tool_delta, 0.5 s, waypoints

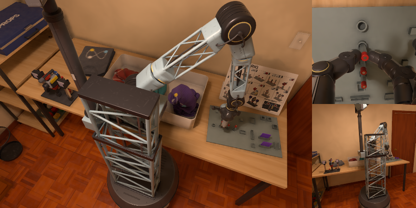R 436 1113 708, 2 100 6, 30 -7 95, 9, tips 0 -16 176, 30 94 176, 0 16 178, -30 95 176. Base. Camera 1181, 0 79 61, 100 0 0

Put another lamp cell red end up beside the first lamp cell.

R500502470500500500491t500508497i500501500m500487495r500499500 B500500500
